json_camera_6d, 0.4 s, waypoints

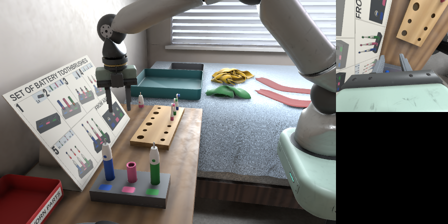R -146 -15 744, 1 91 43, 98 -10 19, 42. Base. Camera 467, -1 -90 -43
{"arm": {"position": [-0.146, -0.015, 0.744], "rotation": [-0.218, -0.414, 0.884, 0.976, -0.098, 0.194], "gripper": 0.042}, "base": [0.000, 0.000, 0.000]}

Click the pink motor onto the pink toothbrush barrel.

{"arm": {"position": [-0.134, -0.066, 0.886], "rotation": [-0.217, -0.416, 0.883, 0.976, -0.098, 0.193], "gripper": 0.042}, "base": [0.000, 0.000, 0.000]}
